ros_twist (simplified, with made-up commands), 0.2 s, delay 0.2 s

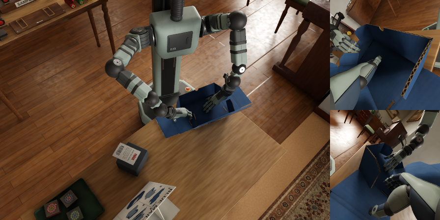R 493 -96 812, -1 16 -99, -4 99 16, 62, tips 13 2 105, 18 77 105, 4 77 106, -11 78 102. L 453 134 797, -1 27 -96, -9 96 27, 25, tips 47 -87 62, 22 -121 81, 3 -129 86, -14 -122 82. Base. Camera 1161 -399 2017, -52 16 -84, 28 96 1

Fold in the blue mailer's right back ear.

right_twist: {linear: {x: -0.006, y: -0.111, z: 0.015}, angular: {x: -0.01, y: 0.02, z: 0.18}}
right_gripper: {position: 0.062}
right_thumb: {thumb_x: 0.000, thumb_y: 0.000, thumb_z: 0.000}
right_index: {index_x: 0.000, index_y: 0.000, index_z: 0.000}
right_middle: {middle_x: 0.000, middle_y: 0.000, middle_z: 0.000}
right_ring: {ring_x: 0.000, ring_y: 0.000, ring_z: 0.000}
left_twist: {linear: {x: 0.000, y: 0.000, z: 0.000}, angular: {x: 0.00, y: 0.00, z: 0.00}}
left_gripper: {position: 0.010}
left_thumb: {thumb_x: 0.000, thumb_y: 0.000, thumb_z: 0.000}
left_index: {index_x: 0.000, index_y: 0.000, index_z: 0.000}
left_middle: {middle_x: 0.000, middle_y: 0.000, middle_z: 0.000}
left_ring: {ring_x: 0.000, ring_y: 0.000, ring_z: 0.000}
cmd_vel: {linear: {x: 0.000, y: 0.000}, angular: {z: 0.00}}
